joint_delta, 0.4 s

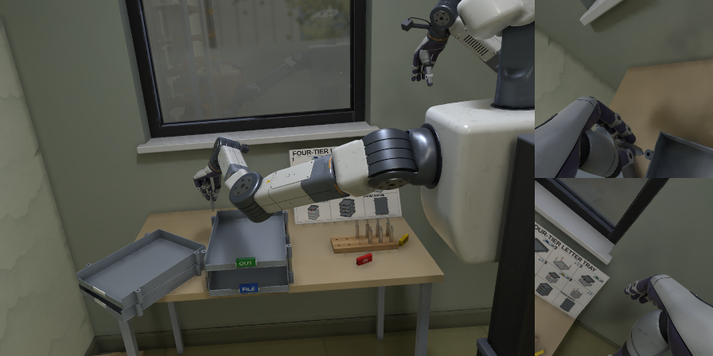R joints 95 12 -50 81 51 -112 50, 608 -47 553, 0 0 -100, 100 0 0, 96, tips 15 -12 123, 21 106 124, 4 106 125, -13 107 122, -28 104 102. L joints 47 53 -26 57 30 -66 39, 628 658 209, 2 5 -100, -66 -75 -6, 4, tips 15 -36 124, 23 -53 125, 6 -56 125, -10 -42 56, -22 -41 51. Torso joints 754. Base. Camera -668 455 761, 93 0 -36, -3 -100 -8

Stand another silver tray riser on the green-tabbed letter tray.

R500500500500500500500500 L493491498478492527500496t501489496i499505498m500506497r500500500l500500500 B500500500
